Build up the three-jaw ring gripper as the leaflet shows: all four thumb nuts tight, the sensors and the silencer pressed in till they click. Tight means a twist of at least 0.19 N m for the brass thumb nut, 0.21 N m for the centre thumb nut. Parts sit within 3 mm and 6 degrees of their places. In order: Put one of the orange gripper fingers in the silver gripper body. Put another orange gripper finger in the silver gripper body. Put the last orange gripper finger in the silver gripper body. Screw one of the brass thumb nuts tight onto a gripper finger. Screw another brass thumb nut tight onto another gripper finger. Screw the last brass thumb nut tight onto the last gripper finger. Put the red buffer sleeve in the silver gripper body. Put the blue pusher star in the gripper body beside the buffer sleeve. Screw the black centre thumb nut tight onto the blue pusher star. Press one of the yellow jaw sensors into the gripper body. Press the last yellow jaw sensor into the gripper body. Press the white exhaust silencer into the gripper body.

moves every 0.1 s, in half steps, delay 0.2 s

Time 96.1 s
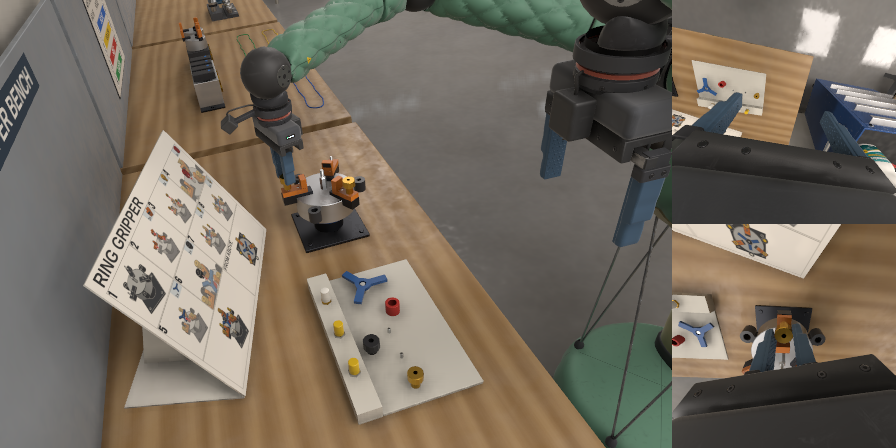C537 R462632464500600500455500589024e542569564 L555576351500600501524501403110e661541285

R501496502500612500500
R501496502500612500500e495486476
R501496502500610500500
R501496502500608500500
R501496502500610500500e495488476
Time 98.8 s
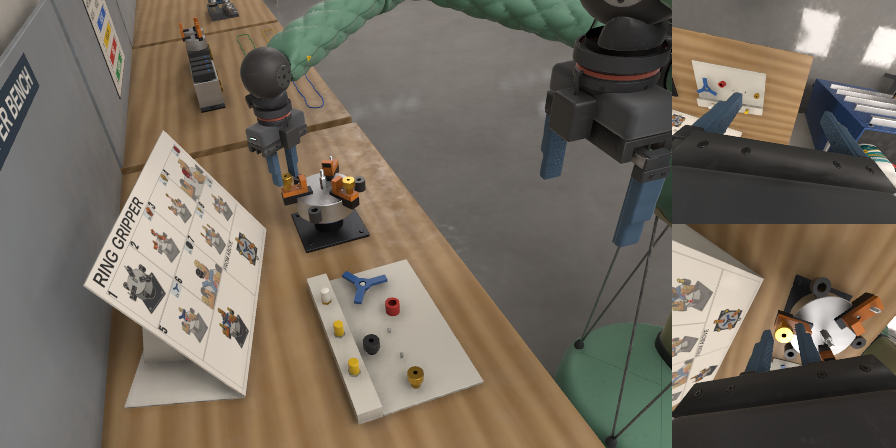C537 R462632464500600500559500581032e543563562 L555576351500600501524501403110e661541285

R503498500500388500500e489524488
R501498502500388500500
R501496502500390500500
R502498503499388498500
R502498503499388498500e490524490
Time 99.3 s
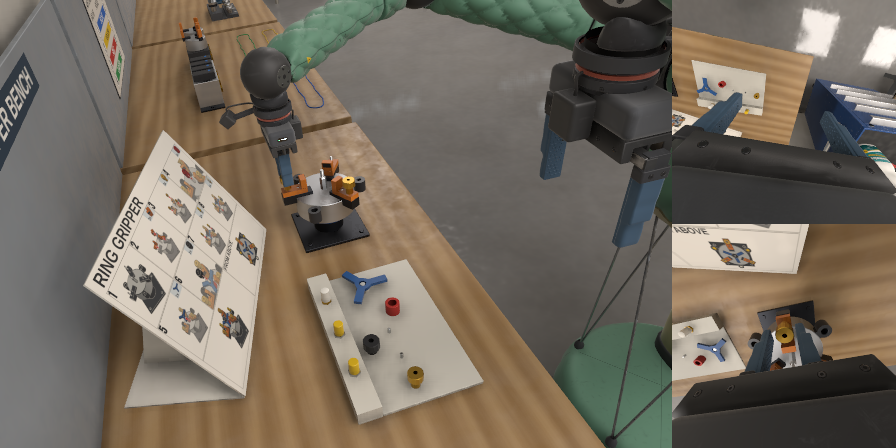C537 R462632464500600501460499592032e542568563 L555576351500600501524501403110e661541285

R502498503498390501500
R503496500498388501500
R502498503500392500500e489522488
R501498504500390500500
R501496502500390500500
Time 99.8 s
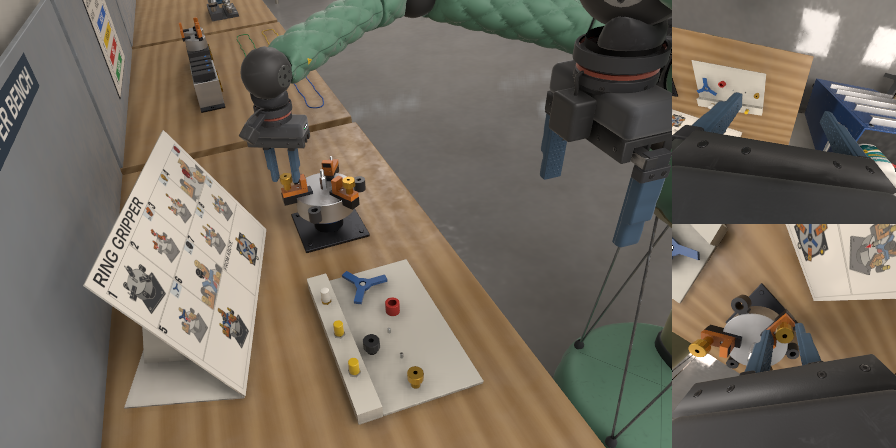C537 R462632464500600500401500511032e541573565 L555576351500600501524501403110e661541285

R503498500500390500500e490522485
R501496502500388500500
R502498503500388500500e491518487
R502498503500390500500
R503496500500388500500
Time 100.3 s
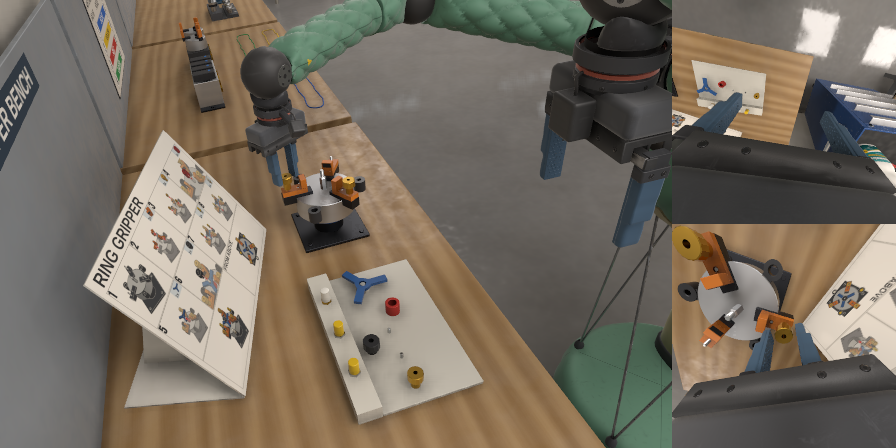C537 R462632464500600500440500420032e540577565 L555576351500600501524501403110e661541285

R501498502500390500500e491516484
R501498502500390500500
R501496502500414500500
R502496503500460500500
R502498503
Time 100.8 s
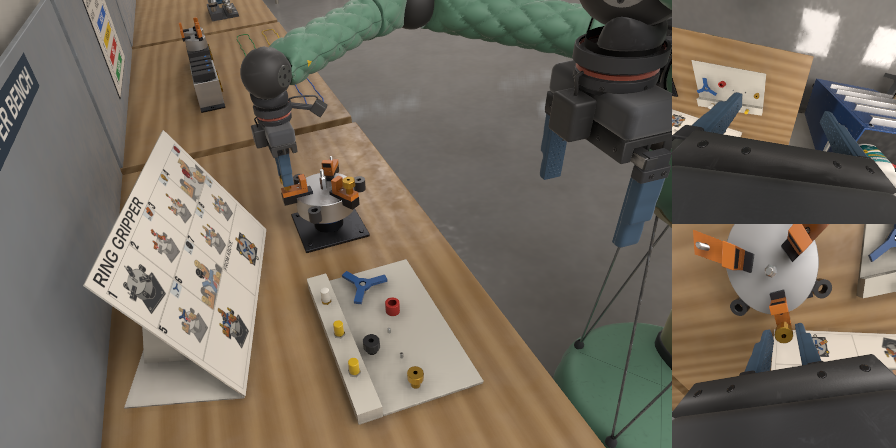C537 R462632464500600500540500408032e540580565 L555576351500600501524501403110e661541285

hold
R503498500500500500468
hold
hold
hold
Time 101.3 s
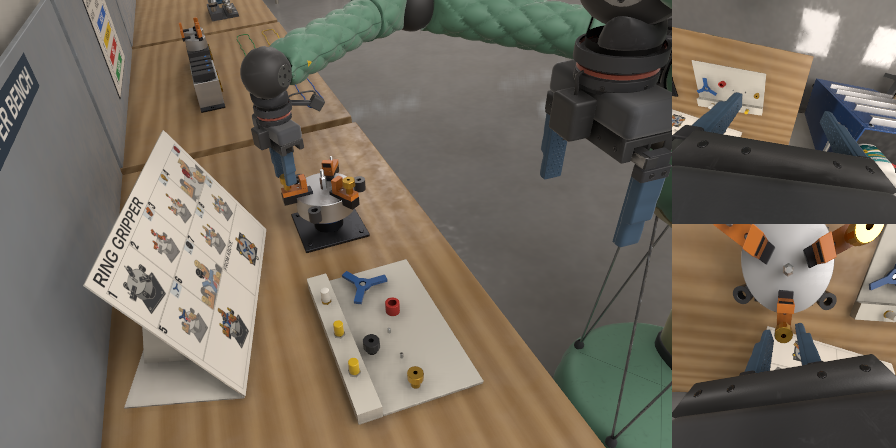C537 R462632464500600500556500417032e539581565 L555576351500600501524501403110e661541285

hold
hold
R503498500500526500500
R503498500500570500500e494500485
R503498500500600500500
R503498500500612500500e496494483
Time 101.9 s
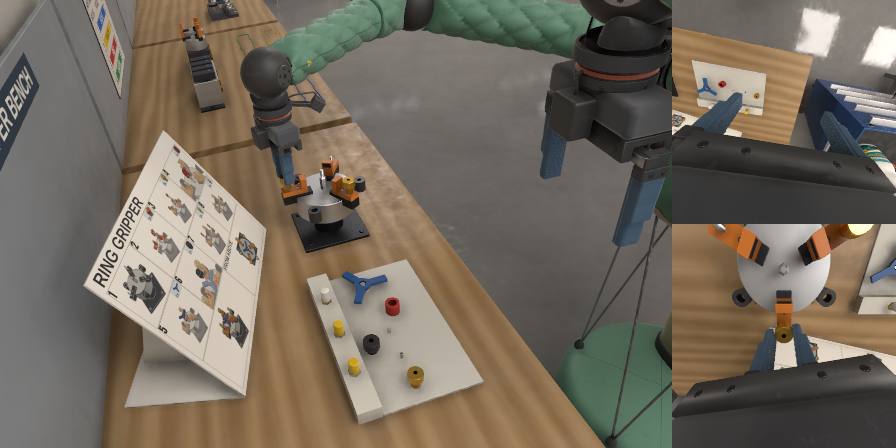C537 R462632464500600500543500410024e539580565 L555576351500600501524501403110e661541285

R503498500500610500500
R503498500500612500500
R503496500500610500500e497492485
R503496500500612500500
R503496500500610500500
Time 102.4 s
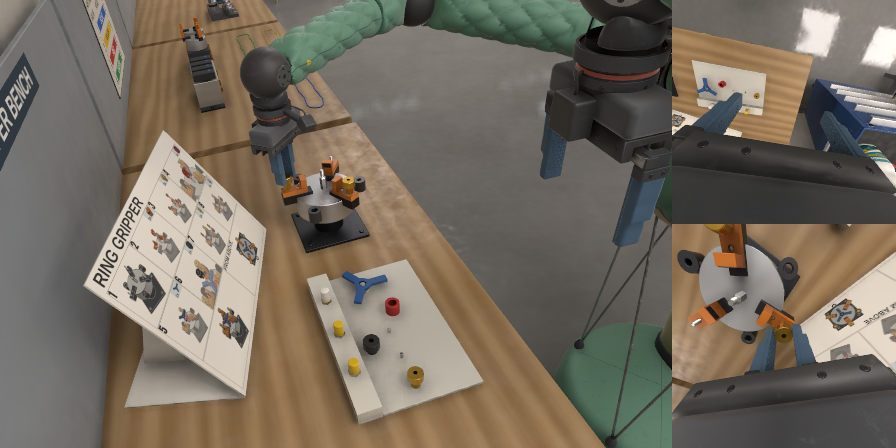C537 R462632464500600500444500417024e540578565 L555576351500600501524501403110e661541285

R503496500500612500500e497492485
R503496500500610500500
R503496500500608500500
R503496500500608500500e496494483
R503496500500612500500
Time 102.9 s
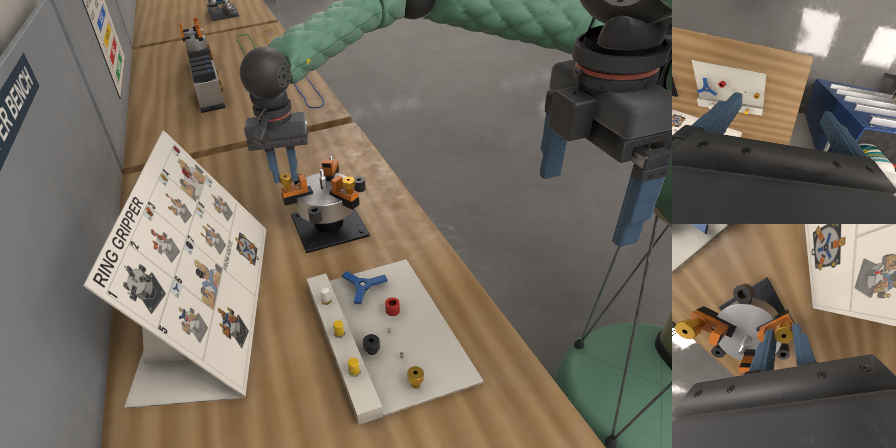C537 R462632464500600500400500506024e541573564 L555576351500600501524501403110e661541285

R503496500500612500500
R503496500501612502500e497488482
R503496500501610502500
R503496500500610500500
R503496500500610500500e498486480
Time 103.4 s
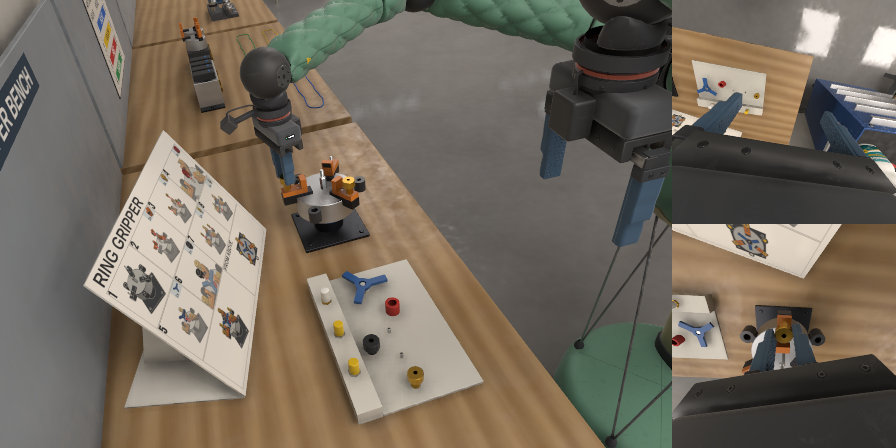C537 R462632464500600500455500589024e542569564 L555576351500600501524501403110e661541285

R503496500500612500500
R503496500500612500500
R503496500500610500500
R503496500500610500500e497486478
R503496500500612500500
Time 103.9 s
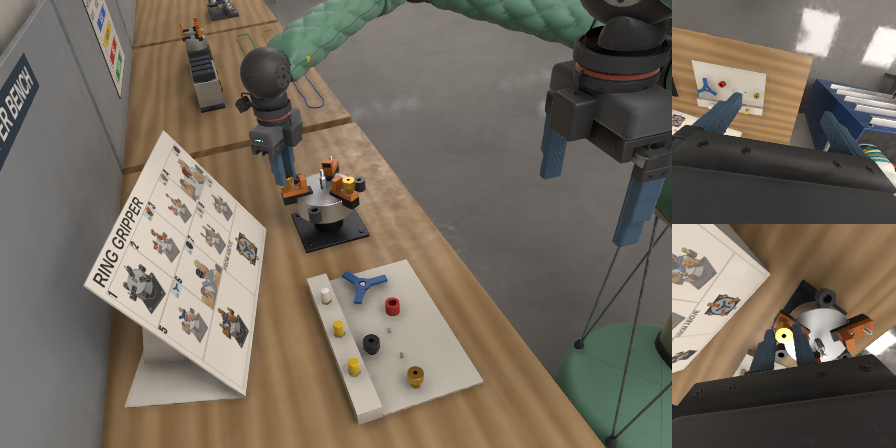C537 R462632464500600500555500584024e543564562 L555576351500600501524501403110e661541285

R503496500500610500500
R503496500500610500500e497484475
R503496500500586500500
R503496500500542500500
R503496500500512500500
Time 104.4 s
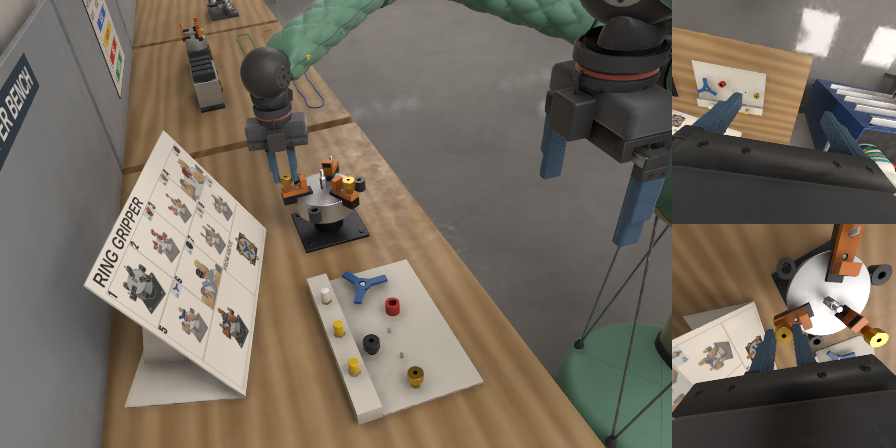C537 R462632464500600500600500497024e544558560 L555576351500600501524501403110e661541285

hold
hold
R503496500500498500510
R503496500500498500507
hold
hold
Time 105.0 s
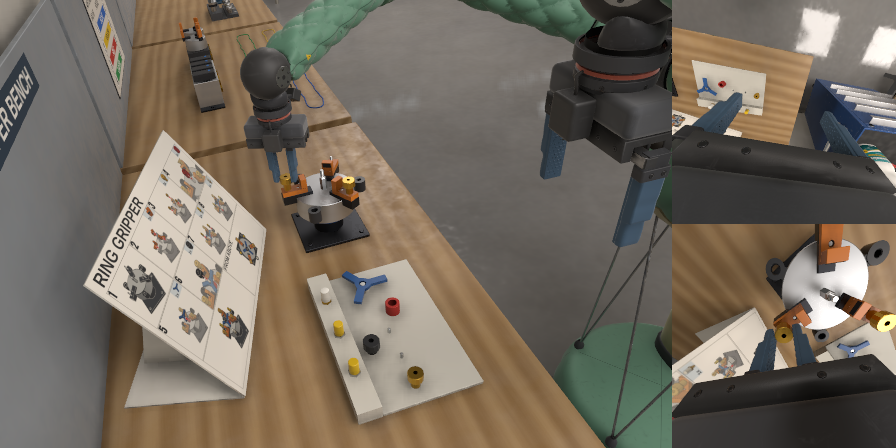C537 R462632464500600501599500486026e545556560 L555576351500600501524501403110e661541285

R502496503500474500500
R501496504500430500500
R501498504499400498500
R502498503499390498500e487532495
R501498502498390501500
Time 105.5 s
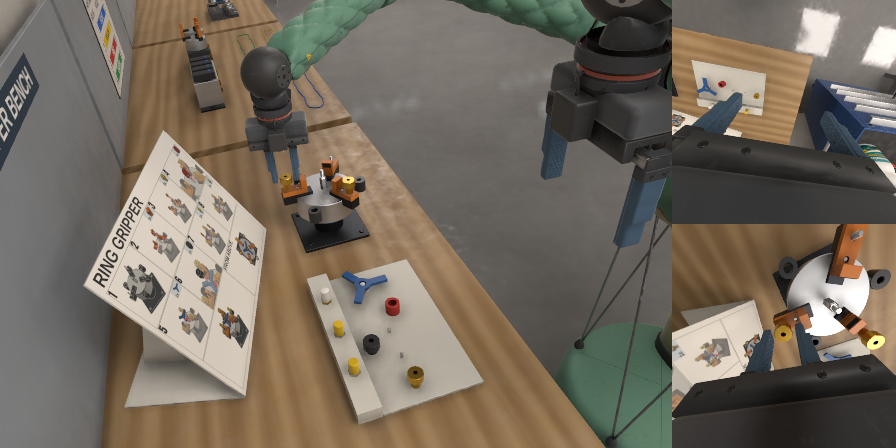C537 R462631464500600501598500521031e544558560 L555576351500600501524501403110e661541285

R501496502498388501500
R502500503500390500500
R502498503500388500500e487528489
R502498503500388500500
R501496502500390500500
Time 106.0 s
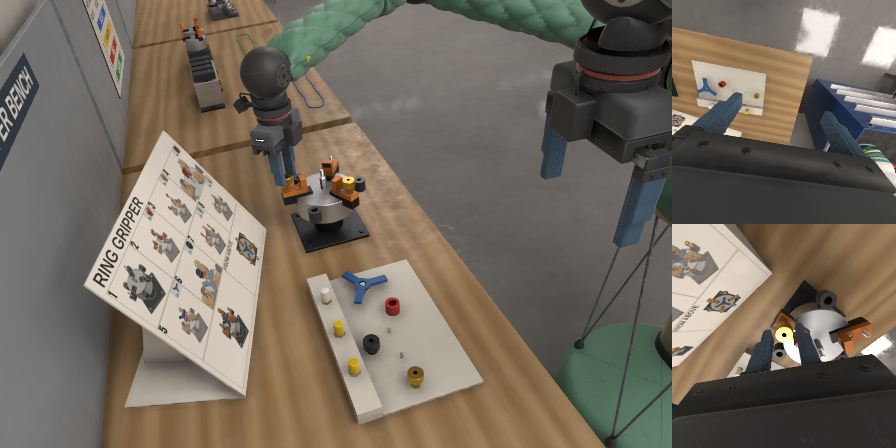C537 R462632464500600500532500595031e542565563 L555576351500600501524501403110e661541285

R501496502498390501500e487526489
R503498500498388501500
R504498502500390500500
R502498503500390500500e489524488
R501498504500388500500
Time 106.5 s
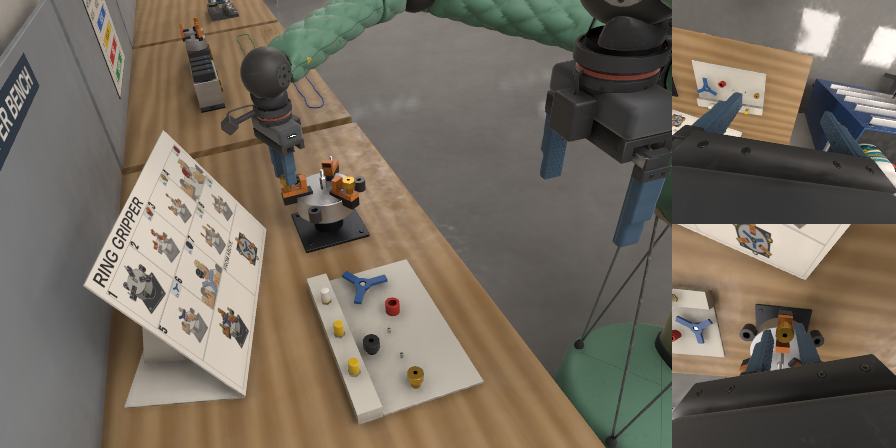C537 R462632464500600500434500575031e541570564 L555576351500600501524501403110e661541285

R501498502500390500500
R501498502500390500500e491520487
R502496503500390500500
R502496503500390500500
R501498502499390498500e491522487
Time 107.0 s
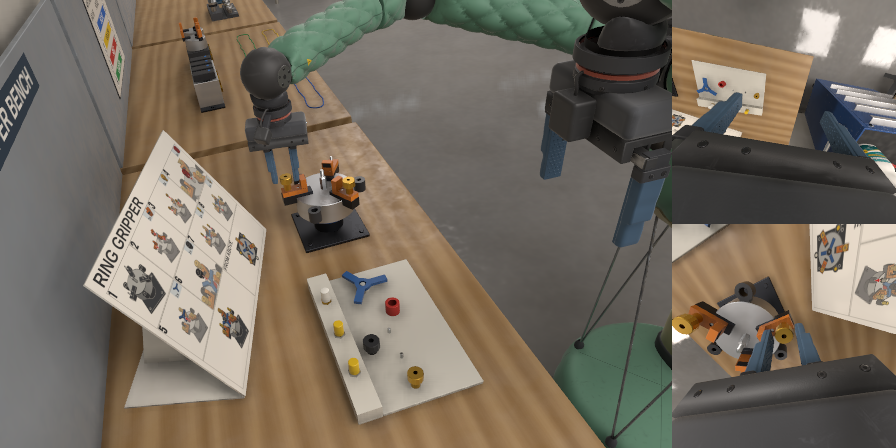C537 R462632464500600500402500480031e541574564 L554576351500600501524501403110e661541285

R501498502499390498500
R503496500500390500500
R504498502500392500500e491518487
R501498502500388500500
R501498502500388500500
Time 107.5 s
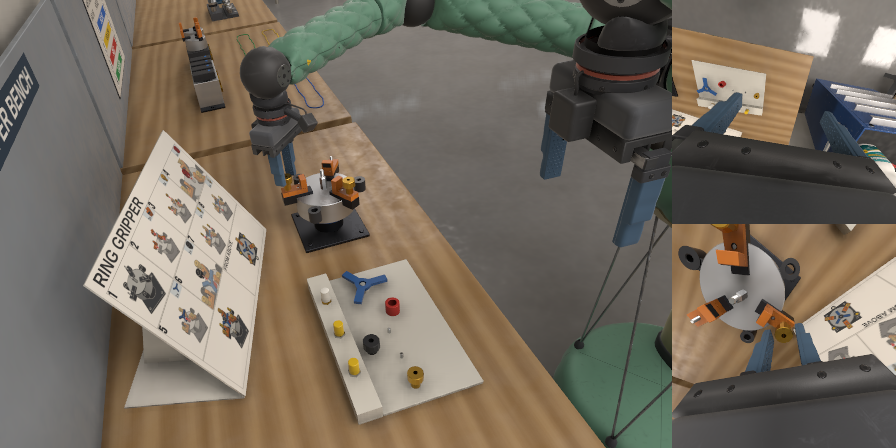C537 R462632464500600500468500405031e540578565 L555576351500600501524501403110e661541285

R501498502500388500500e492516486
R502496503500414500500
R502496503500458500500
hold
hold
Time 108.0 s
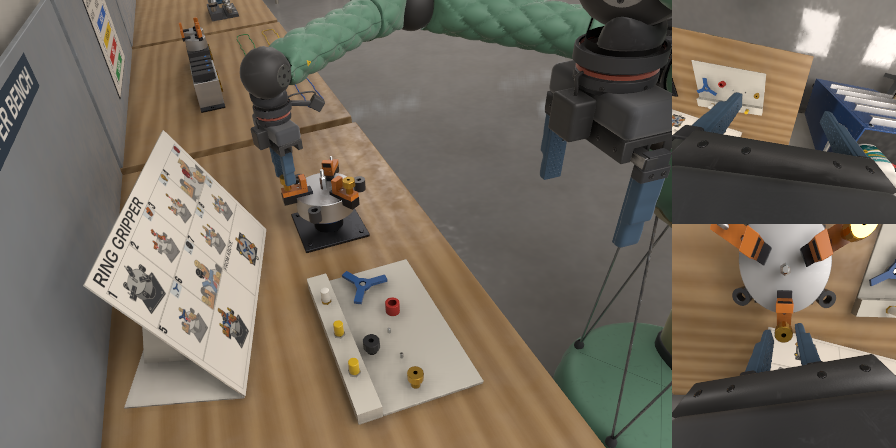C537 R462632464500600500555500416031e539580565 L555576351500600501524501403110e661541285

R503498500500500500469
hold
hold
hold
R503498500498526501500
R503498500498570501500
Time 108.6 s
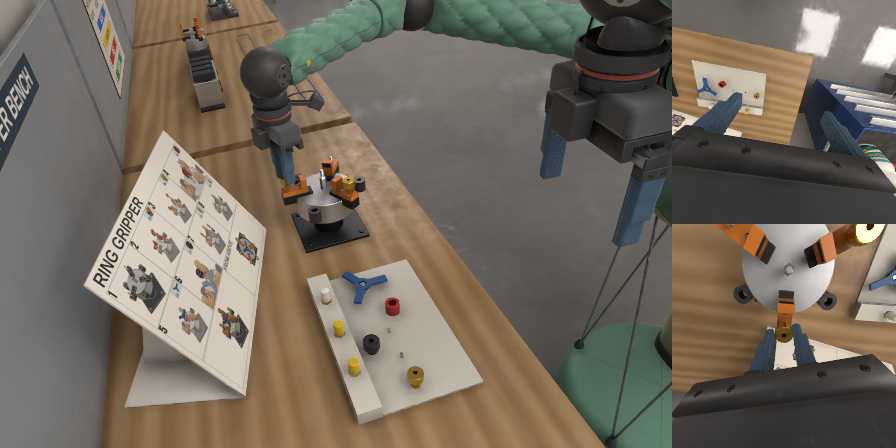C537 R462632464500600500556500417024e539580565 L554576351500600501524501403110e661541285

R503498500500602500500e496494483
R503498500500612500500
R503498500500612500500
R503498500500612500500
R503498500500612500500e496492483
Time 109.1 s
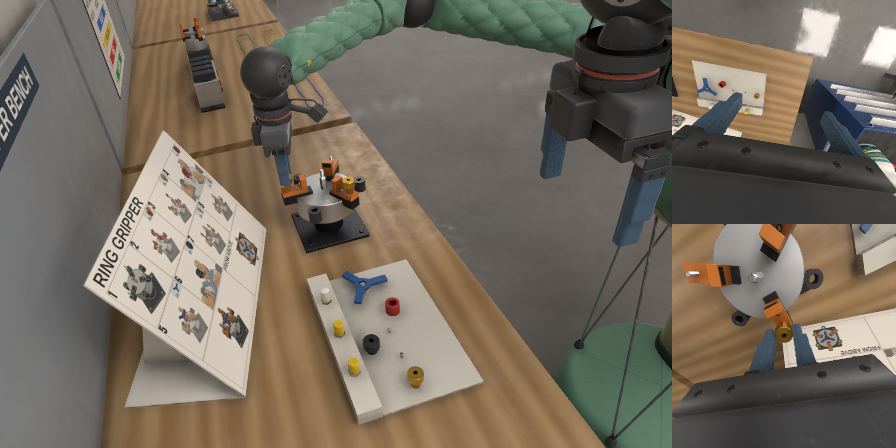C537 R462632464500600500494500400024e540578565 L555576351500600501524501403110e661541285

R503498500500610500500
R503498500500612500500
R503498500498612501500e495496486
R503498500498610501500
R503498500500610500500e496494483
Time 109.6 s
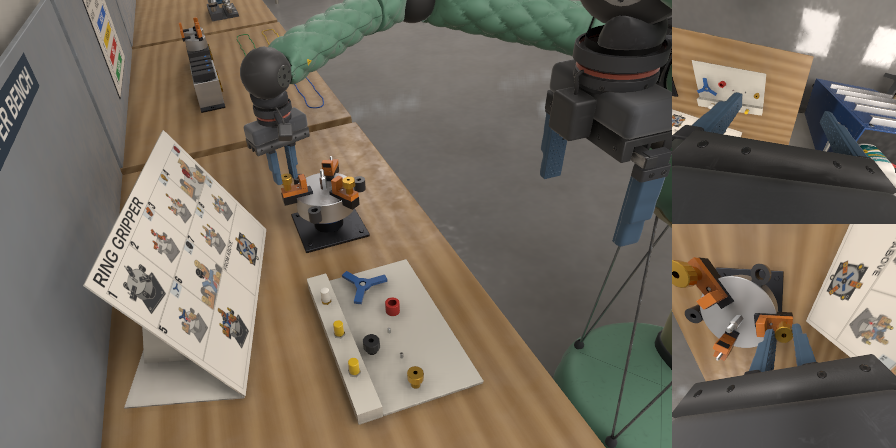C537 R462632464500600501410500456024e540575565 L555576351500600501524501403110e661541285

R503496500500610500500
R503496500500612500500e497488482
R503496500498610501500
R503496500498612501500
R503496500500612500500
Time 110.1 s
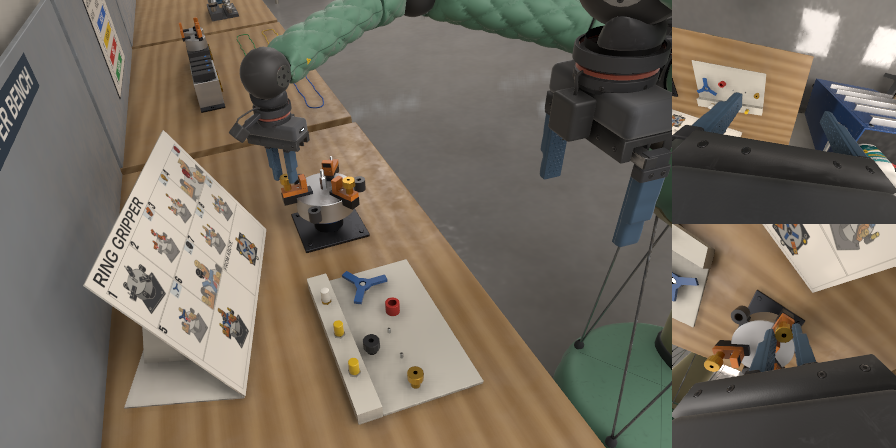C537 R462632464500600500416500555024e541571564 L554576351500600501524501403110e661541285

R503496500500612500500e495488479
R503496500500612500500
R503496500500610500500
R503496500500612500500e497486478
R503496500500612500500
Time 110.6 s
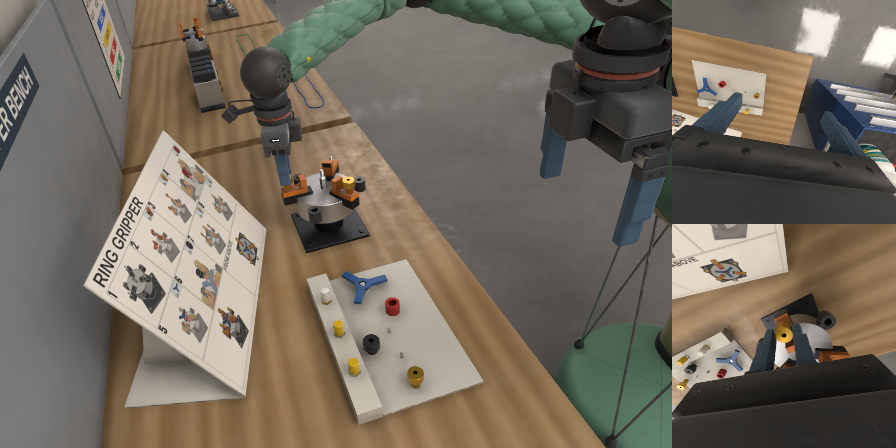C537 R462632464500600500505500600024e542567563 L555576351500600501524501403110e661541285

R503496500500612500500
R503496500500614500500
R503496500500612500500e497484475
R503496500500610500500
R503496500500584500500
